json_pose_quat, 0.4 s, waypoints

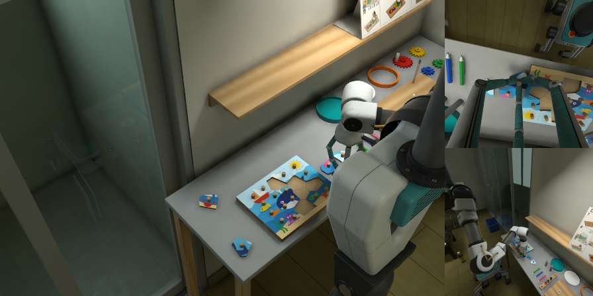R 345 -378 65, 0 0 -100, 31 95 0, 7, tips 0 -9 199, 9 6 199, -9 5 199. Base. Camera -224 515 1262, 54 -41 -73, -64 -77 -4
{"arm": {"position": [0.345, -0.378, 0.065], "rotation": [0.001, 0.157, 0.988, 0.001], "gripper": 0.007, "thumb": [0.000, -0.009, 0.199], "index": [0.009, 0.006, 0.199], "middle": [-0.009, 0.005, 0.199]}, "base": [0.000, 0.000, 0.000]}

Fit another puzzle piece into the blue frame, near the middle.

{"arm": {"position": [0.380, -0.270, 0.064], "rotation": [0.000, 0.308, 0.951, 0.001], "gripper": 0.000, "thumb": [0.000, 0.001, 0.195], "index": [-0.004, -0.002, 0.194], "middle": [0.005, -0.002, 0.193]}}
